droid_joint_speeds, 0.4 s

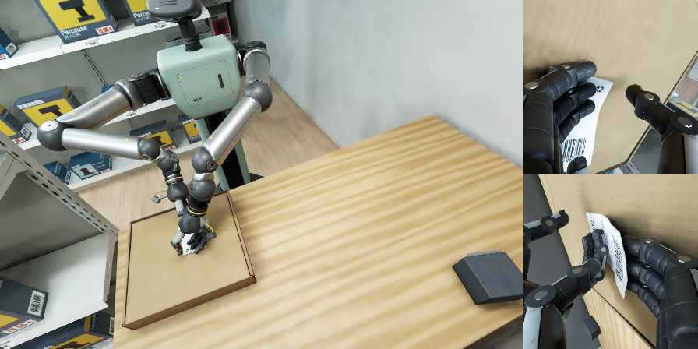R joints 98 57 -115 131 -48 -56 -29, 574 -228 110, 79 0 -61, -61 6 -79, 21, tips 0 -19 145, 23 18 147, 0 19 147, -23 18 146. L joints 94 -12 -107 50 -42 13 -84, 663 -247 103, 23 -53 -82, 34 -74 58, 30, tips 0 25 145, 23 -23 147, 0 -23 147, -23 -24 147. Torso joints 695. Base. Camera 1085 -46 805, -65 14 -74, 34 93 -12

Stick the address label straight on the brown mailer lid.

[-0.01, 0.02, 0.00, 0.09, -0.07, -0.06, 0.08, 0.84, 0.000, 0.000, 0.000, 0.000, 0.000, 0.000, 0.000, 0.000, 0.000, 0.000, 0.000, 0.000, 0.00, 0.00, 0.00, 0.00, 0.00, 0.00, 0.00, 0.75, 0.000, 0.000, 0.000, 0.000, 0.000, 0.000, 0.000, -0.002, 0.000, 0.000, 0.000, 0.000, 0.000, 0.000, 0.000, 0.000]
